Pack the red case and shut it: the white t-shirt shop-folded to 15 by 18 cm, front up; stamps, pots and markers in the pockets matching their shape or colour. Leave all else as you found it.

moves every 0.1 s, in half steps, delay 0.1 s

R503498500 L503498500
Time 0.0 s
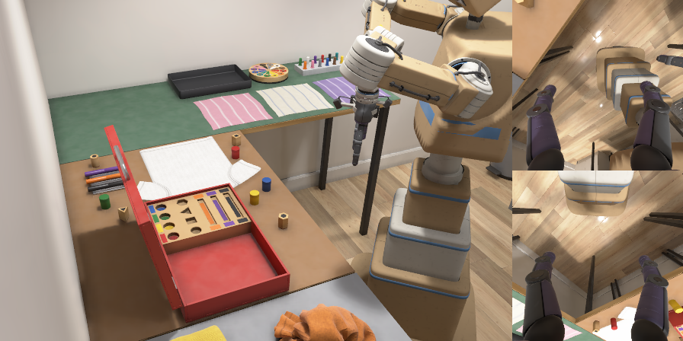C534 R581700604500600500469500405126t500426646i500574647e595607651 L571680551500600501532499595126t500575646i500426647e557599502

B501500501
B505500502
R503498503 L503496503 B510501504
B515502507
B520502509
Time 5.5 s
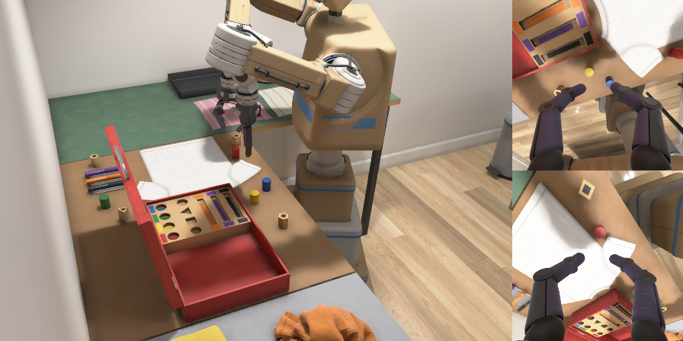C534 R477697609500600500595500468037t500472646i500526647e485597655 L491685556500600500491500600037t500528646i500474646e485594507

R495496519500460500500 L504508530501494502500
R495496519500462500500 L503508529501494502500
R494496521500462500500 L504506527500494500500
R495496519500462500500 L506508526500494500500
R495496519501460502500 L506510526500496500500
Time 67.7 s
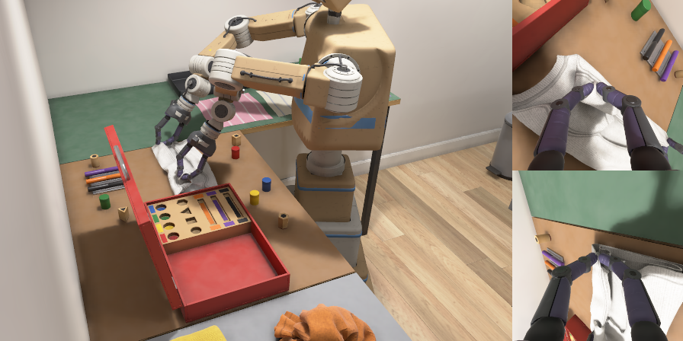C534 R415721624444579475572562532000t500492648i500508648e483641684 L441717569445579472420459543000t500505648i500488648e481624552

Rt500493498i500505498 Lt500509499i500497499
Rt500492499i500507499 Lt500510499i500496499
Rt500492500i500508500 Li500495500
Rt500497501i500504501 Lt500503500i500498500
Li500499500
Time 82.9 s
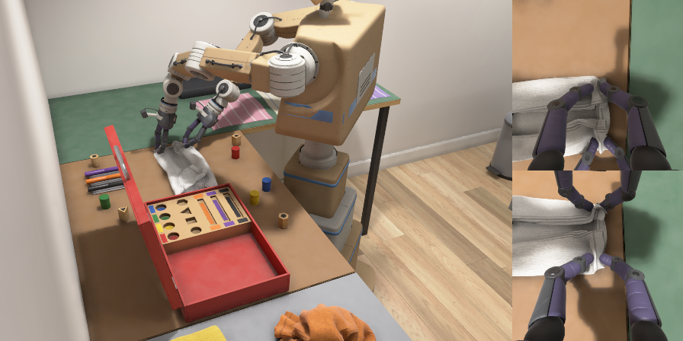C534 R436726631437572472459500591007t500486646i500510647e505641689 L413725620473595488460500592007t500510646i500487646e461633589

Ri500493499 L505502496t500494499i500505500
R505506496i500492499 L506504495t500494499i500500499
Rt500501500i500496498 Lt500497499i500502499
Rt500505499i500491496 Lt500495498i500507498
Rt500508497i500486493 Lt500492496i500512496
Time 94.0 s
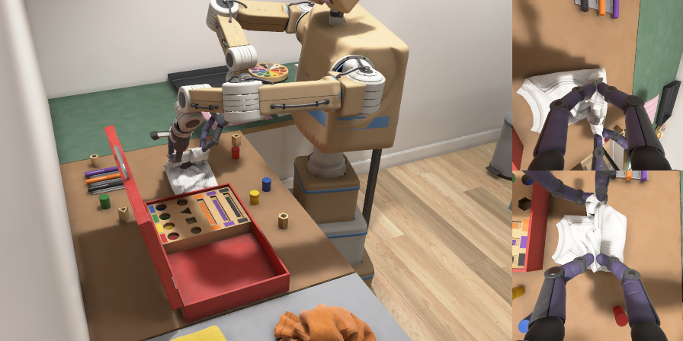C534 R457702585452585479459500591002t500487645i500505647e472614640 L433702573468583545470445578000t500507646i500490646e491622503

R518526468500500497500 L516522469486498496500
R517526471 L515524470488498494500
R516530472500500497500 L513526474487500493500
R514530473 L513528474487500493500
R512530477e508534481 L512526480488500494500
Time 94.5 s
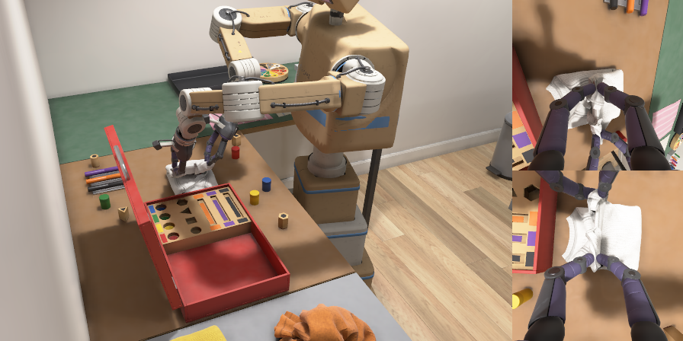C534 R461710577454587480460500591002t500487645i500505647e474620631 L437709564471589535467456584000t500507646i500490646e491622503

R512524483500500500500e506530485 L512524483490500498500
R510520487 L510518487492500499500
R507514492 L508510491493500498500
R505506496499500498500
L503500500
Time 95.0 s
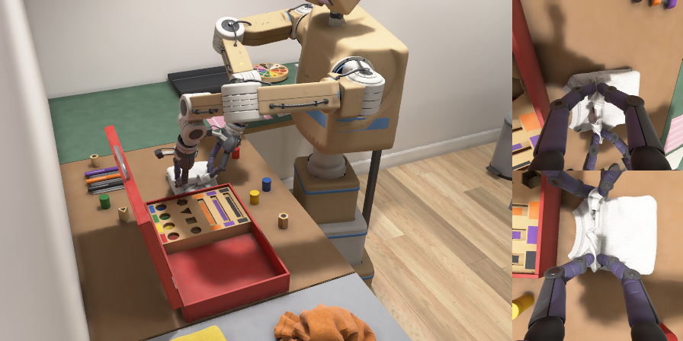C534 R463717572455587481459499591002t500487645i500505647e477627626 L439715560474593528466464587000t500506646i500490646e491624505

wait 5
L503496500
hold
hold
hold
R499498506 L499498506
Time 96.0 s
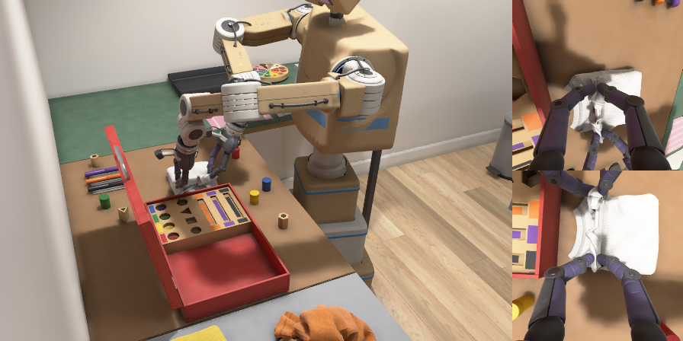C534 R463717572456587480460500591002t500487645i500505647e477627626 L439715559475593527466465587000t500506646i500490646e491624505

R498498510 L496500511499500498500
R496500514 L494500512497500497500
R497500513 L495500509495498497500
hold
hold
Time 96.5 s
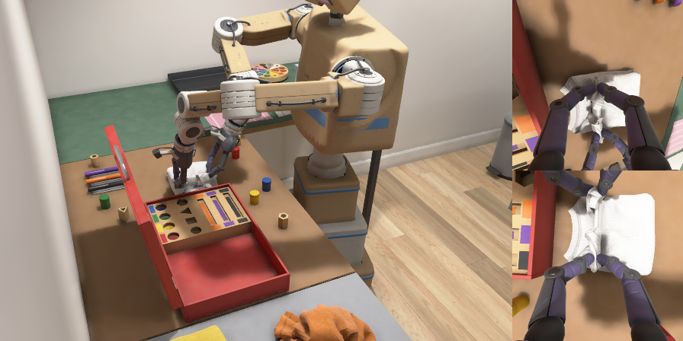C534 R462718574456587480460500591002t500487645i500505647e476627628 L438716561476594525464468588000t500506646i500490646e490624509

hold
hold
hold
L503498503
hold
hold
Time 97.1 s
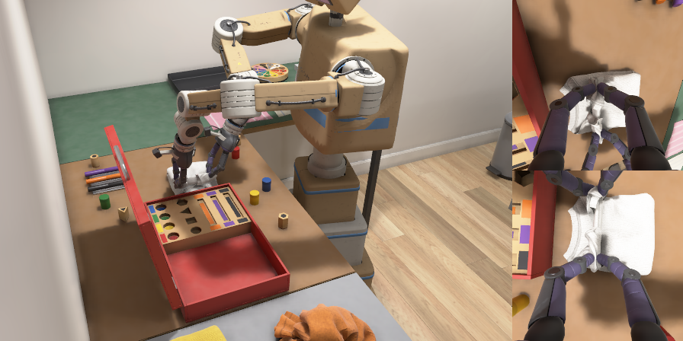C534 R462718574456587480460500591002t500487645i500505647e476627628 L438716561476594525464468588000t500506646i500490646e490624510

hold
Rt500513494i500479487 Lt500486492i500520490
Rt500504497i500493494 Lt500497497i500508496
Rt500494500i500510499 Lt500511499i500494500
Rt500491501i500516500 Lt500515500i500488501
Rt500490502i500518501 Lt500516501i500486502
Rt500495501i500511501 Lt500508501i500492501
Ri500504500 Lt500502500
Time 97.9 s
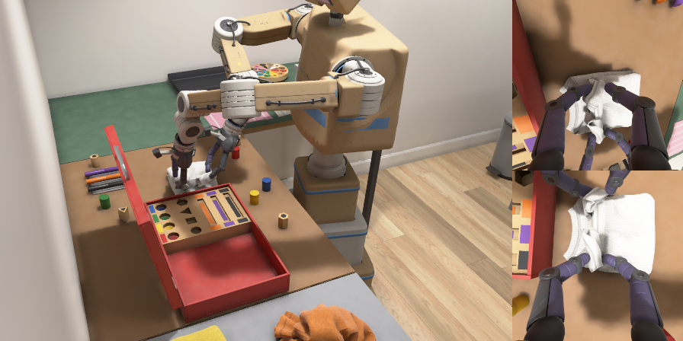C534 R462718574456587480460500591023t500479646i500519646e476627628 L438716561476594525464468588024t500521646i500481646e490624510

Lt500499500
Ri500499500
hold
R503492500 L503492500
R503484497500500503500 L503484500497500500500
R503474497 L502472499492500499500
R503466500498500504500 L501462502487500500500
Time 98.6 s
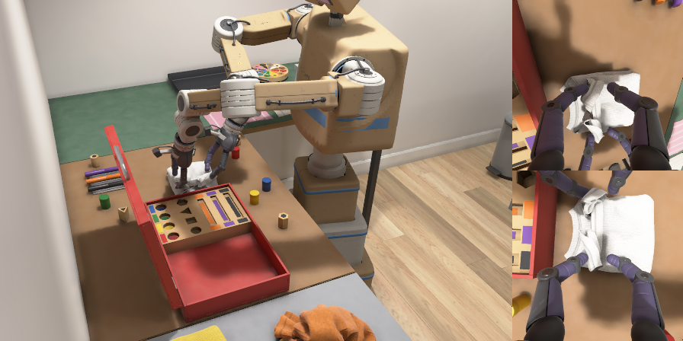C534 R462716573455587480459500591028t500477646i500522646e476626628 L438715561476594524464468588028t500523646i500478647e490624510

R502460506497500505500 L501458504486498498500
R498462514498500507500 L498462514485498497500
R495468519499500506500 L495470519483498495500
R490478523498500504500 L493480526485498494500
R490484523 L493486526489500496500
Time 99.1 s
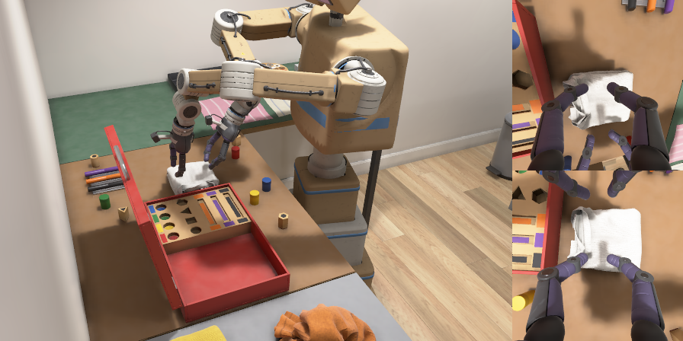C534 R462708575451585479459500591028t500477646i500522646e475621629 L437707563478597513463480591028t500523646i500478647e489617519

R494490521 L495490522492500499500
R499494511 L498492514494500499500
R501496504
hold
hold
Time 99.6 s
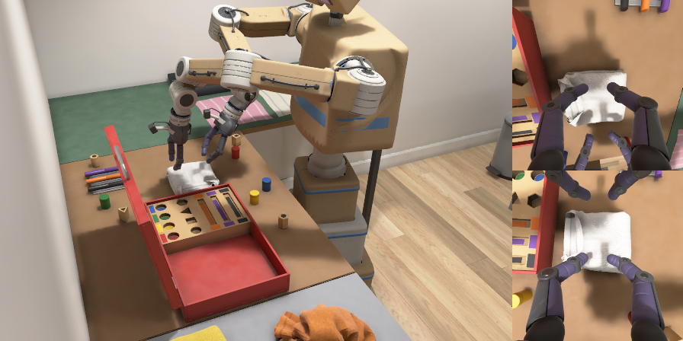C534 R460706579451584478459500591028t500477646i500522646e473619633 L435705567481598506462487592028t500523646i500478647e489616531

R503498500500502503500
hold
R503498500500500500500
hold
hold
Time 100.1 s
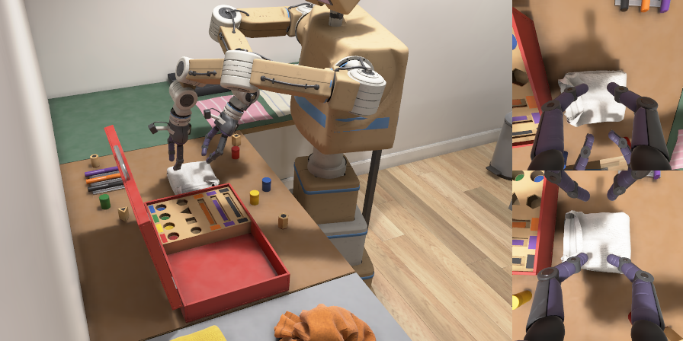C534 R460706579450584478460500592028t500477646i500522646e474619633 L435705567480598506462487592028t500523646i500478647e489616531

L504498499
hold
hold
hold
B500500495
B501499482
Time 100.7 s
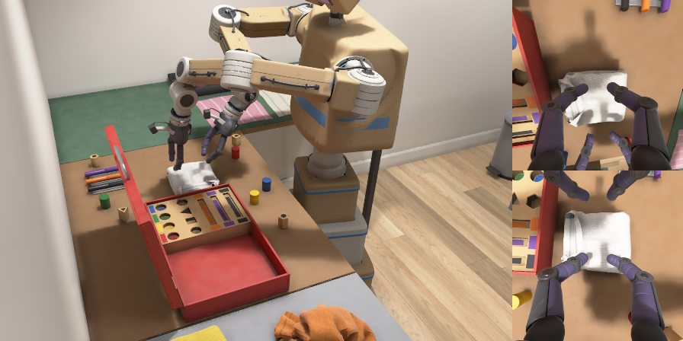C534 R460706579450584478460500592028t500477646i500522646e474619633 L435705567480598506462487592028t500523646i500478647e489616530

B502498464
B503496448
B503496439
B503496438
B503496443
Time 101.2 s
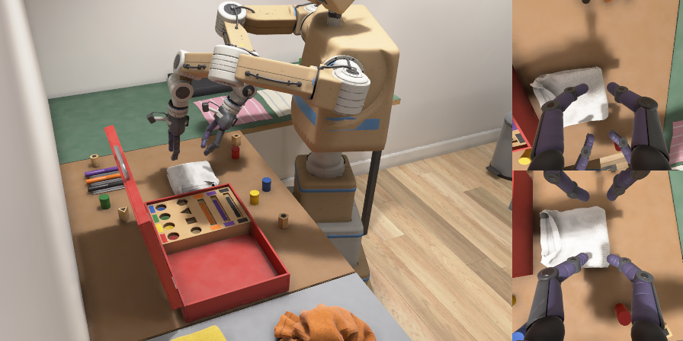C534 R457706593448584485473500596028t500477646i500522646e479619645 L432705585481598509475487596028t500523646i500478647e480617541

L503496497 B503497456
B501498475
hold
hold
hold
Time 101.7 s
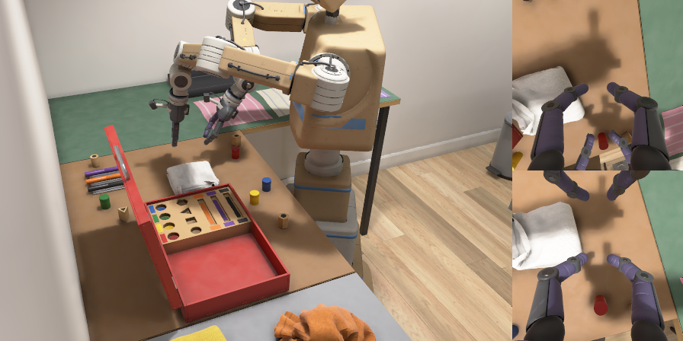C534 R457706608446584492485500599028t500477646i500522646e485619656 L431705602483598511487487598028t500523646i500478647e473616553

hold
hold
hold
R503498500496506498500t500497500i500503500 L503498497t500503500i500497500
R503498497493514498500 L502498496500498500500
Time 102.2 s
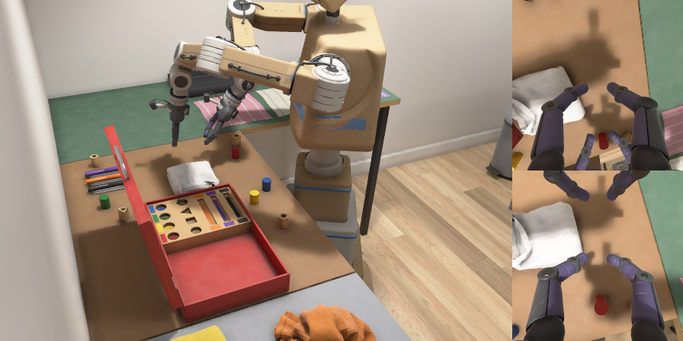C534 R457706607446584492485500599028t500477646i500522646e485619656 L431705602483598511487487598028t500523646i500478647e473616553

R503498497486522496500e499498498 L502498493497498500500
R505496496483528495500e502490496 L502496490497496500500
R505496496481532495500 L502496490497496500500
R503496495482532494500 L502498490497496500500
R502498496481532492500 L502498490
